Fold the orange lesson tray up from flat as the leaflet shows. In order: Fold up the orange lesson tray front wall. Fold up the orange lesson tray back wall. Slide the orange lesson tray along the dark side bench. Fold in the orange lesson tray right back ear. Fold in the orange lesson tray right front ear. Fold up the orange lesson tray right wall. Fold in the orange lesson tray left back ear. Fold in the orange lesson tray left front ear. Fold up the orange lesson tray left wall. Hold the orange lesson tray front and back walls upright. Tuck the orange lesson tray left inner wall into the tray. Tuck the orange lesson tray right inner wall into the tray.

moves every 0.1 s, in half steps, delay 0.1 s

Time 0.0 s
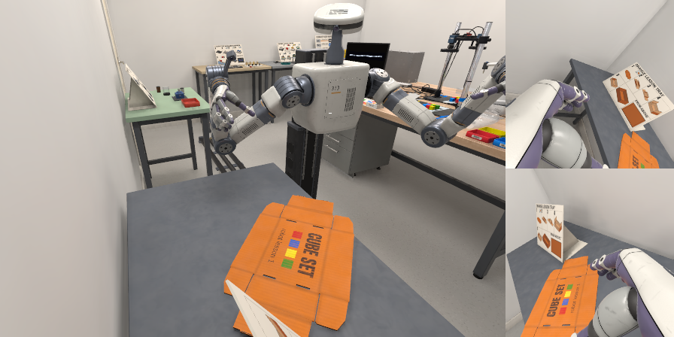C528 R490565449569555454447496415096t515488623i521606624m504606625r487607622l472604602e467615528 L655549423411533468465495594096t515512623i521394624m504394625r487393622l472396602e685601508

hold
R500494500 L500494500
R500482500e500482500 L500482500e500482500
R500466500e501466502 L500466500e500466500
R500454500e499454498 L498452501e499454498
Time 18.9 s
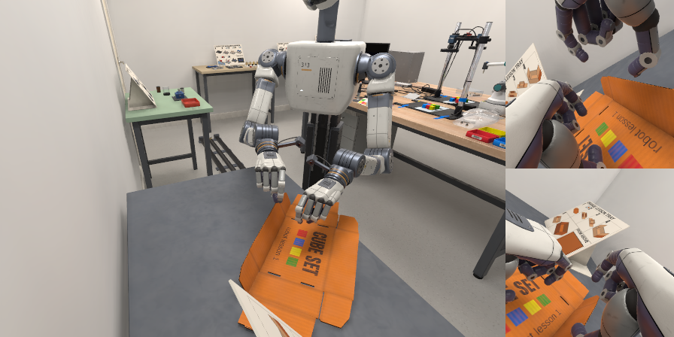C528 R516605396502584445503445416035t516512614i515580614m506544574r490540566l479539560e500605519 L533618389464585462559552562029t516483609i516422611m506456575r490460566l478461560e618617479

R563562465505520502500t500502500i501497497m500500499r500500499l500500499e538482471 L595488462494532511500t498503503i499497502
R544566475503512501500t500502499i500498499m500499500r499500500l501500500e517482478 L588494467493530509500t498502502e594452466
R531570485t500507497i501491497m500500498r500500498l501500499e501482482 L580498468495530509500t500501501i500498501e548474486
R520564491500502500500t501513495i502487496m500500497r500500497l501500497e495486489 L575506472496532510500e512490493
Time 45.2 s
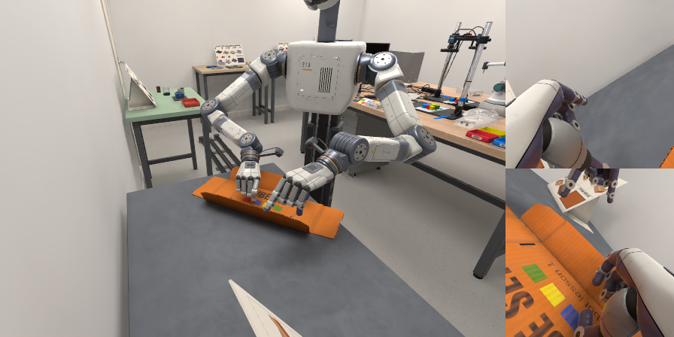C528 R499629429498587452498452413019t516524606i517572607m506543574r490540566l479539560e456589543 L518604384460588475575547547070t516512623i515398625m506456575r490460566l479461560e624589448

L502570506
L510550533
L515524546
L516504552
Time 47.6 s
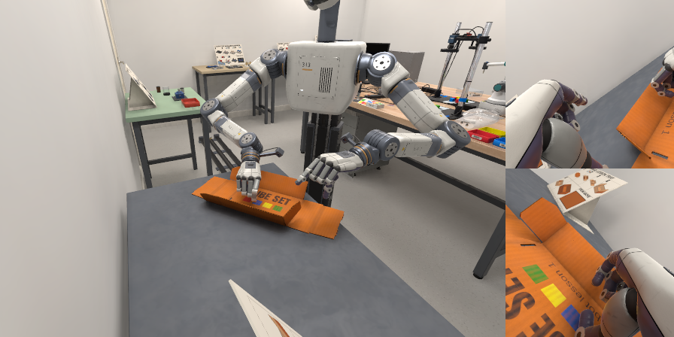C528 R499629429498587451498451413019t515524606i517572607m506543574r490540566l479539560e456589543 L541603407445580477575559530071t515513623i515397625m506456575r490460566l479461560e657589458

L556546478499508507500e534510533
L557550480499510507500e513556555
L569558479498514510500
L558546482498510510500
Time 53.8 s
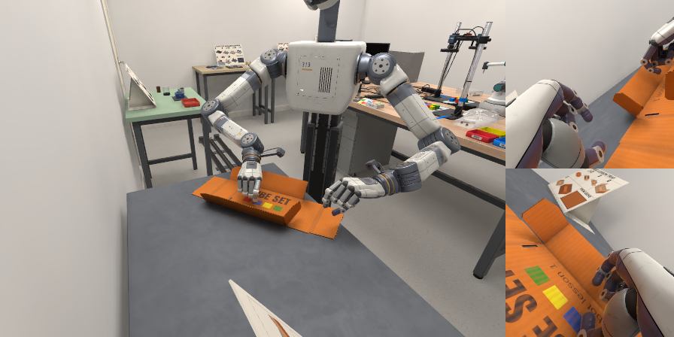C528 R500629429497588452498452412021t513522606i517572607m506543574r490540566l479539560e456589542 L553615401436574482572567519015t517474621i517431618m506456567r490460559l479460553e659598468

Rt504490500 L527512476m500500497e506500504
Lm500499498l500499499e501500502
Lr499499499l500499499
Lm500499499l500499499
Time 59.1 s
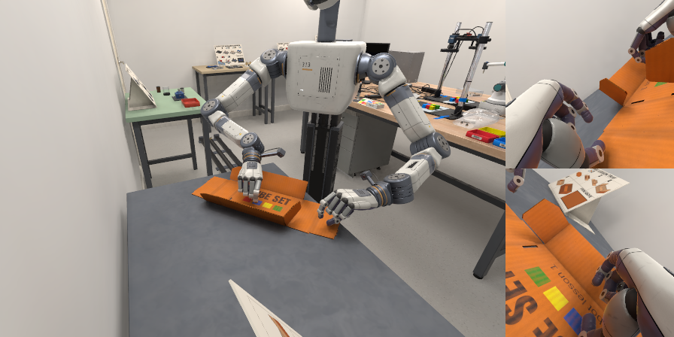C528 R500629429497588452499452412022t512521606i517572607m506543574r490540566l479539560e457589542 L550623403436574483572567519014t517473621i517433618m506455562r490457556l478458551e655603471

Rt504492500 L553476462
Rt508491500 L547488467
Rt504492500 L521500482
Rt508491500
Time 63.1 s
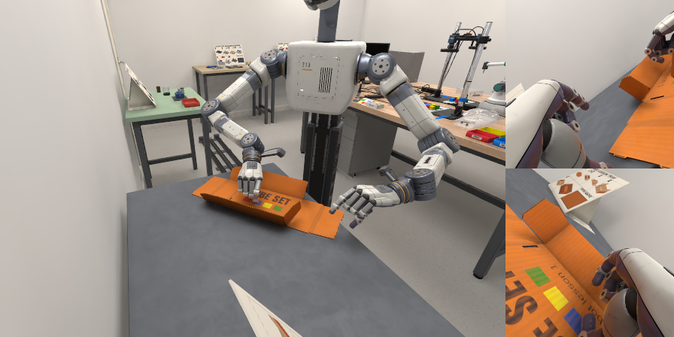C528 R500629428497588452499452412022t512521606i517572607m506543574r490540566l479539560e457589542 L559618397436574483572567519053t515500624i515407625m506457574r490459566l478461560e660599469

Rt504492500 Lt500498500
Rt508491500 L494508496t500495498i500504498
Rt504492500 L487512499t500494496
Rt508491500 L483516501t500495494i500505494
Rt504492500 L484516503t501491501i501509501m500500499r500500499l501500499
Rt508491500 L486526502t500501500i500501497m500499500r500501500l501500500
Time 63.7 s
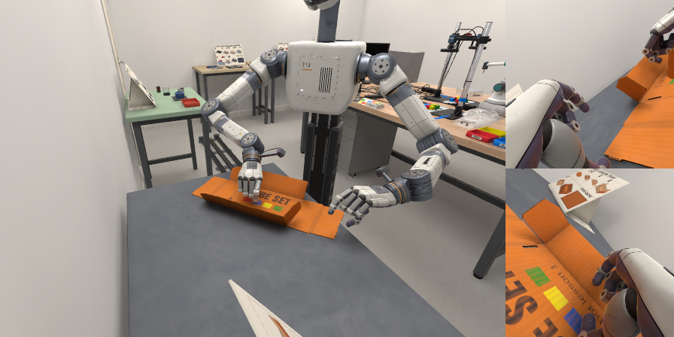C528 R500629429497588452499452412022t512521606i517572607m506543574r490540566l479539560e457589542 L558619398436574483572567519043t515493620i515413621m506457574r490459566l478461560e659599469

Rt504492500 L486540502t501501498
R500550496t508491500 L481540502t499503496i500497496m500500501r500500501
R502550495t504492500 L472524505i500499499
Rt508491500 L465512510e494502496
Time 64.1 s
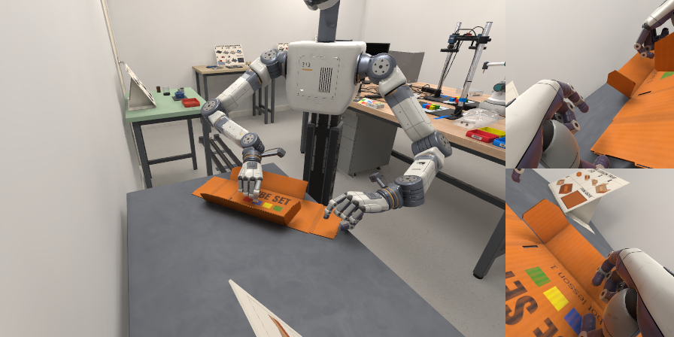C528 R500629428497588452499452412022t512521606i517572607m506543574r490540566l479539560e457589542 L555625400435574482572567519041t515491618i515414619m506456574r490460566l479461560e656602471

Rt504492500 L462510514e494500496
Rt509491500 L467514510503500501500t502500501
L472514505t507499501
Rt512492500 Lt511498501
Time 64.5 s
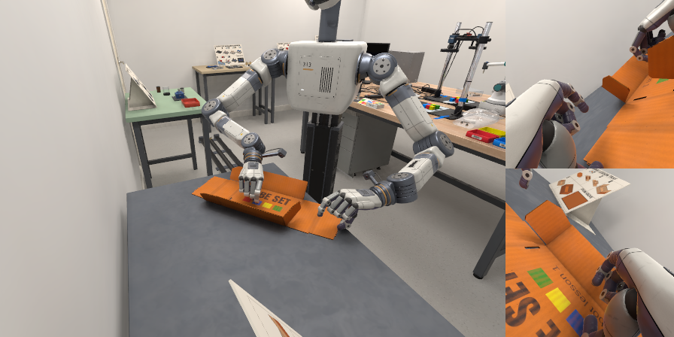C528 R501629428497588452499452412023t509520606i517572607m506543574r490540566l479539560e457589542 L551624402437575482573566519045t506495618i515414620m506456575r490460566l479461560e656601470

Lt513497501
Lt515496500
Rt511492500 L475516502t517496500
L474514505t518496500
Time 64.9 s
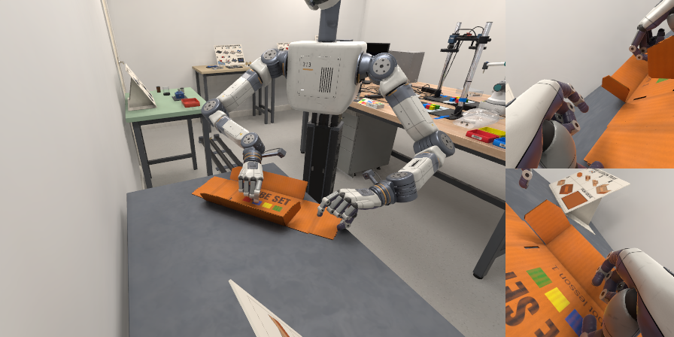C528 R501629428497588452499452412023t510520606i517572607m506543574r490540566l479539560e457589542 L551624402437576481573565519044t507495618i515414620m506456575r490460566l479461560e656601469

L471510508t518495500
L469510509t518495499
L469510509t519494499
L472510510t520493498
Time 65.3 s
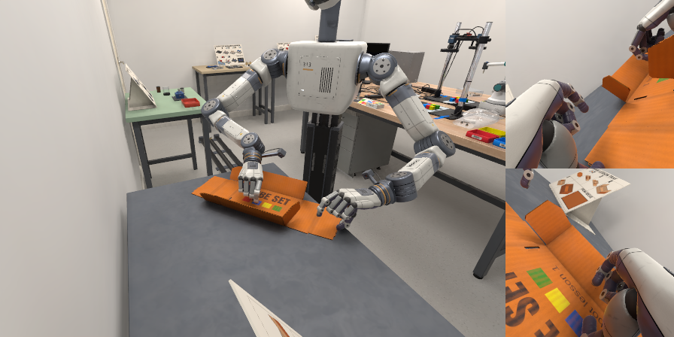C528 R501629428496588452499452412024t510519606i517572607m506543574r490540566l479539560e457589542 L551624402437576481573565518045t508495619i515414620m506456575r490460566l479461560e656601469

L472508512t521493498
L472504512t522492497
L471498513t523491497
L470494511
L469492513t523491496
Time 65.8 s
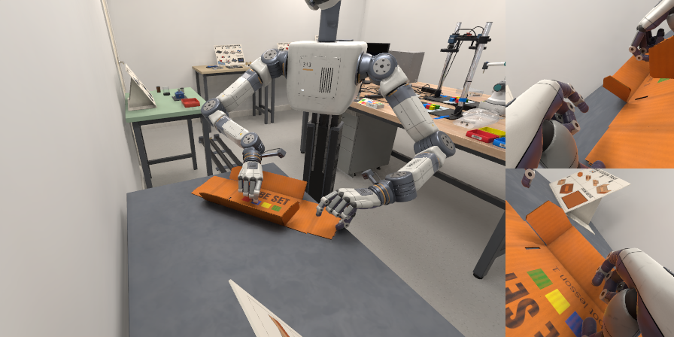C528 R500629428496588452500452412026t509517606i517572607m506543574r490540566l479539560e456589542 L550623402437576481573565518045t509495619i515414620m506456575r490460566l479461560e656601469

L469490513t522491496
L468488516
Rt512495500 L466486517t521492497
Rt511495500 L462488518
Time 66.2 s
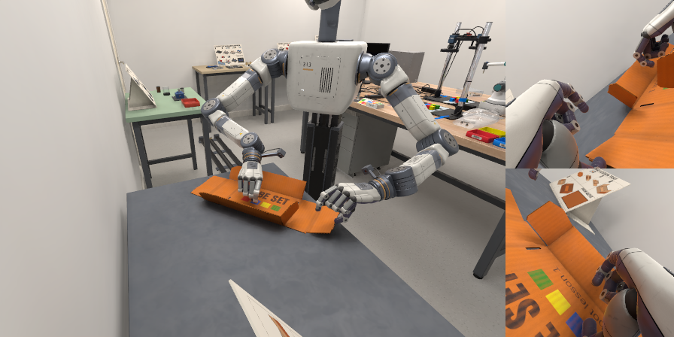C528 R500629428495588452500452412026t509517606i517572607m506543574r490540566l479539560e456589542 L550619402437576481573565518040t512490618i515414620m506456575r490460566l479461560e657598467

L463490516t517499499
Rt511495500 L472498512t513504501
L490494496t507504501
Rt511494500 Lt504503501
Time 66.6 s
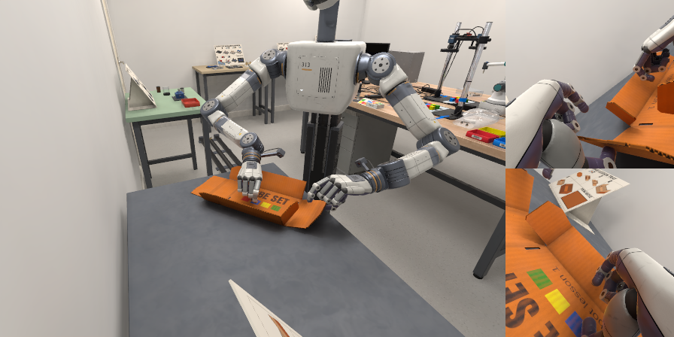C528 R500628428496588452500452412025t510517606i517572607m506543574r490540566l479539560e456589542 L544614405436575483573566519037t528487616i515414620m506456575r490460566l479461560e657597465

Lt502503501
Lt499503501
Rt511495500 Lt497502501
Lt496500500
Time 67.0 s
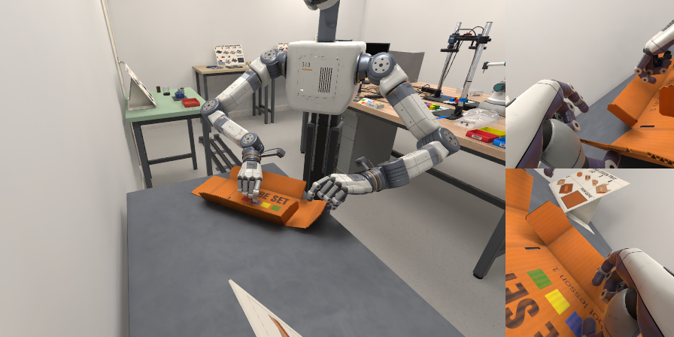C528 R500628428496588452500452412026t510517607i517572607m506543574r490540566l479539560e456589542 L544614405435574483572567519042t529493618i515414620m506456575r490460566l479461560e657597466

Lt495499500
Lt495499500
Lt495499500
Lt495498500
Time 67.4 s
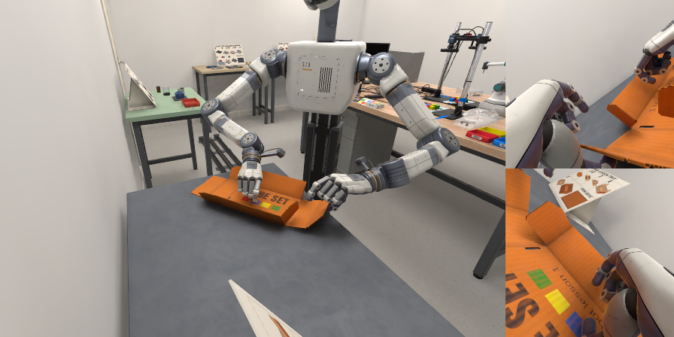C528 R500628428496588452500452412026t509517606i517572607m506543574r490540566l479539560e456589542 L544614406435574483572567519043t523494618i515414620m506456575r490460566l479461560e657597466

Lt494498500
Lt493498500
Lt494498499
hold
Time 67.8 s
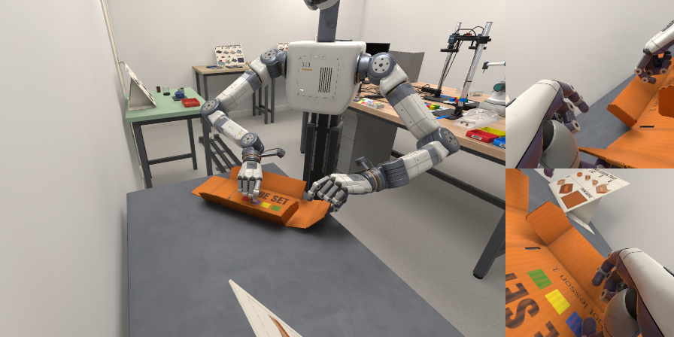C528 R500628428496588452500452412026t509517606i517572607m506543574r490540566l479539560e456589542 L544614406435574483572567519042t516492618i515414620m506456575r490460566l479461560e657597466

hold
hold
Lt501500500
hold
hold
Lt502499500
hold
hold
Lt502500500
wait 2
L481510495502498499500t503502504i500495505
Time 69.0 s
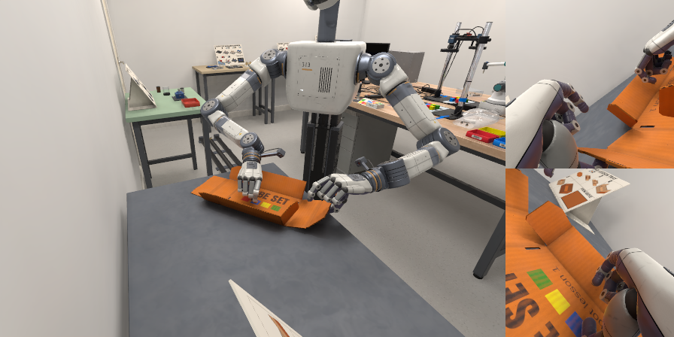C528 R500628428496588452500452412026t509517606i517572607m506543574r490540566l479539560e456589542 L544614405435574483572567519041t514492618i515414620m506456575r490460566l479461560e657597466

L466512497502496499500t503514507i500482505e486496487
L456512499t501518505i500483503e481496482
L456510499t498512501
L456500504t505505499i500497499
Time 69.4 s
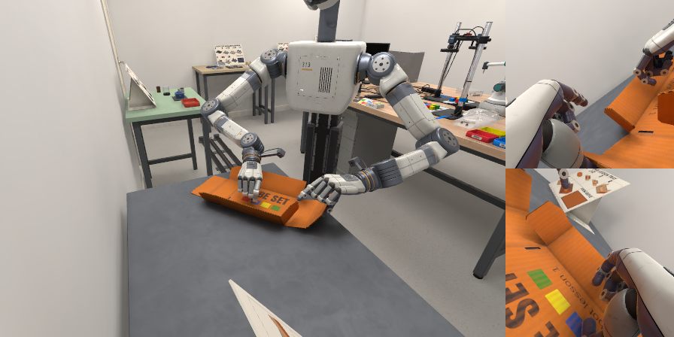C528 R500628428496588452500452412026t509517606i517572607m506543574r490540566l479539560e456589542 L539615406436574482572567521064t516506624i515397624m506456575r490460566l479461560e654597463

L459486506t504502500
L455476512
L452474520t507494502
L446478525t510490504
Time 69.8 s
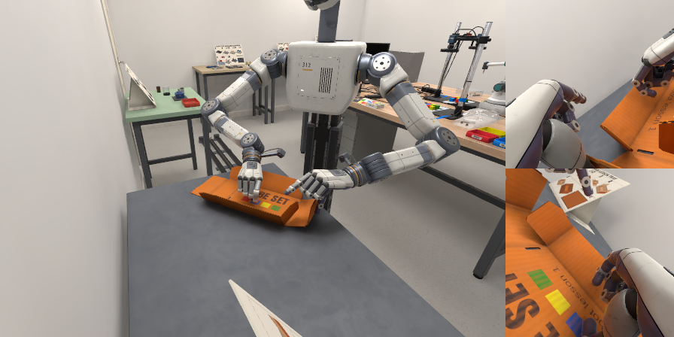C528 R500628428496588452500452412026t509517606i517572607m506543574r490540566l479539560e456589542 L532611408436575481572566520079t510520620i515394624m506456575r490460566l479461560e651594459

L436486529t513487505
L432504529t514489504
L440520523t515488504
Rt511494500 L488530503503498503500t514489503
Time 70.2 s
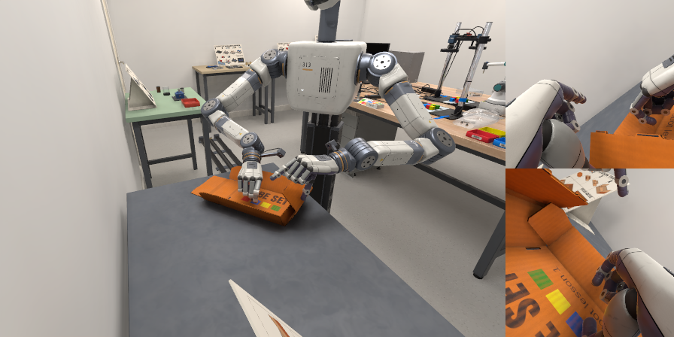C528 R500629428496588452500452412025t509518606i517572607m506543574r490540566l479539560e456589542 L522603414437575481573566520074t511514622i515394624m506456575r490460566l479461560e644595457

L542526476t508498501
L580508464501496502500t504506499
L589502469502494499500t500512498
Rt511494500 L579496486504492498500t499510497
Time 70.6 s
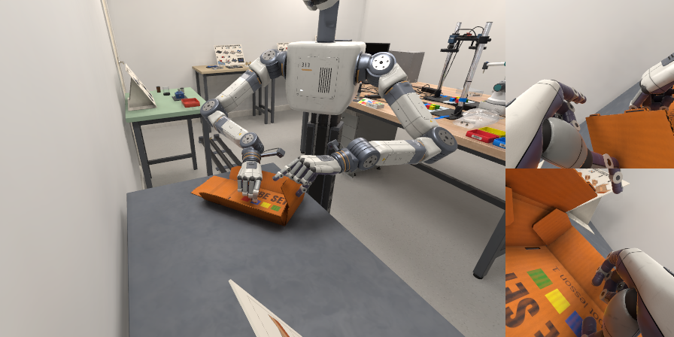C528 R500629428496588452500452412025t509518606i517572607m506543574r490540566l479539560e456589542 L528605413438576481573565521060t524500626i515394624m506456575r490460566l479461560e650593458

R503546497 L572496502502490495500t492507498
R498516501491506493500 L561502531503490492500t492505499
R493482503 L554506555505490491500
R489446505490506496500t506495499e489492515 L549508570505488491500t497501500
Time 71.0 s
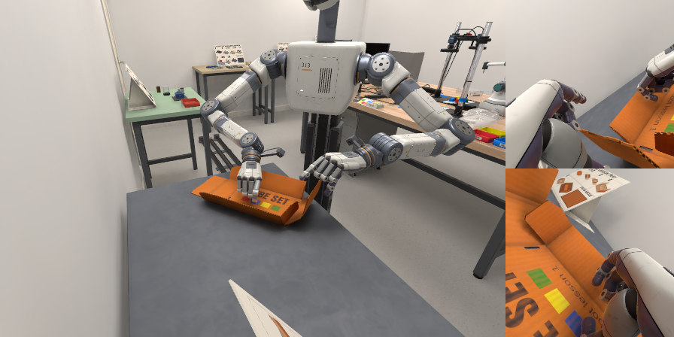C528 R500628429496588453498453412025t512517607i517572607m506543574r490540566l479539560e456589542 L544603415442578478573563527071t518511623i515394624m506456575r490460566l479461560e665589464

R486424508490506498500t501500499e482474508 L550506581503488492500
R492448508t498506499 L549506586503488492500e541522576
R497482503t498507499 L545508576503490492500e536518574
R499500498 L528508545502494495500e522510547
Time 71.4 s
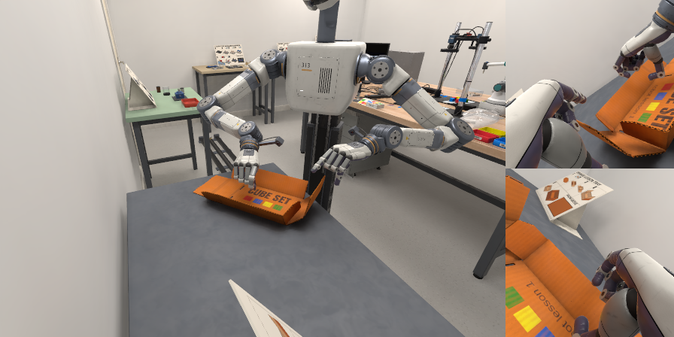C528 R497617430497586449495449414027t519515607i517572607m506543574r490540566l479539560e453585544 L555605432448582475574558536072t515512623i515394624m506456575r490460566l479461560e675593478

Le507502517
hold
hold
hold
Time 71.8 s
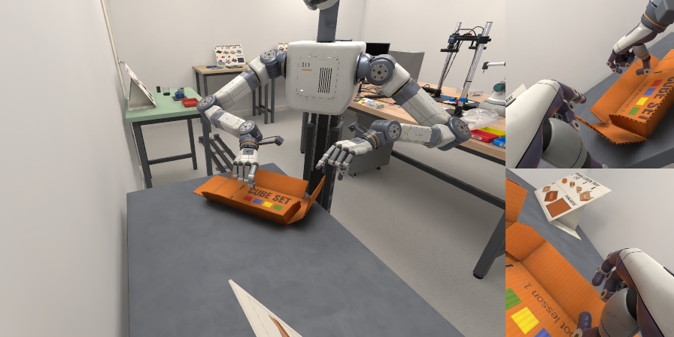C528 R497617430497586449494448414022t517521606i517572607m506543574r490540566l479539560e453585544 L559605437450583475574556538072t515512623i515394624m506456575r490460566l479461560e678594484

hold
L501500502
L502498506
R503502501 L502498506
hold
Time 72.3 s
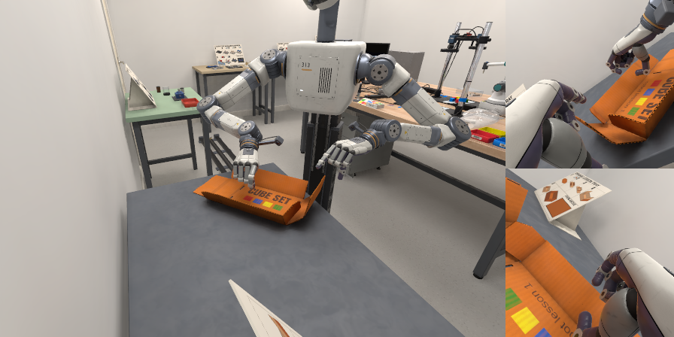C528 R497617430497586449494448414022t517521606i517572607m506543574r490540566l479539560e453585544 L559605438450583475574556538072t515512623i515394624m506456575r490460566l479461560e678594484

hold
hold
R496476526t498492505i498510507 L473506529500496500500t500491501i500509502
R492452553503498501500t499487513i498519517 L447510555502490499500t500489501i500512502
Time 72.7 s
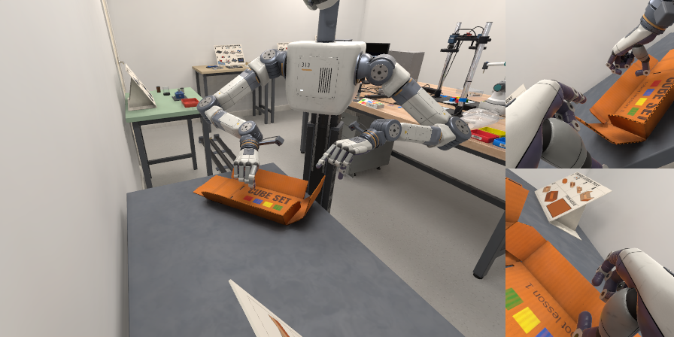C528 R498617430497586449494449414022t517521607i517573608m506543574r490540566l479539560e453585544 L559605438451583474574555538071t515512623i515394624m506456575r490460566l479461560e678594485

R488442570503496501500t499477516i499531514 L433506561501488497500t500487501i500514500
R487448573502494499500t498474510 L429506552501490497500t500490496i500512493
R486462573504494498500t502481504 L424506530501492497500t500489490i500512486
R484476574t500491500 L421506508501494497500t501487483i501511484
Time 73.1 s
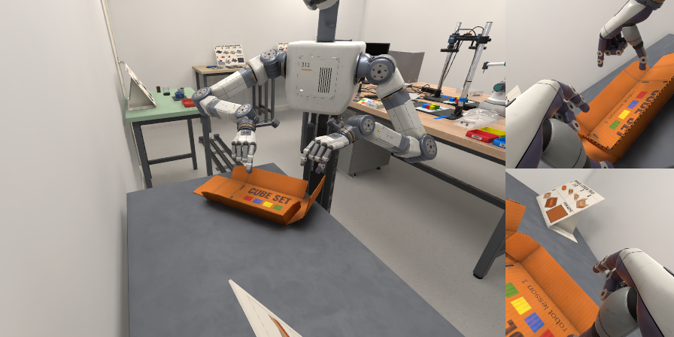C528 R495605445498586449497449414066t515493624i515606624m506543574r490540566l479539560e446579554 L545607450454584472571554544045t515495623i515414621m506456575r490460566l479461560e660613493

R482484580504496500500e474462576 L416504486501494497500t501490486i502510489
R482492586504496500500e477458584 L414502471501496497500t500494496i500500499
R479494589504496498500e486456589 L414502461501498497500t499494499i500505498m500500498r500500499l500500499
R481498584504496498500e492458588 L417506453501498497500t500498498i500504499m500500499r501500500l500501500
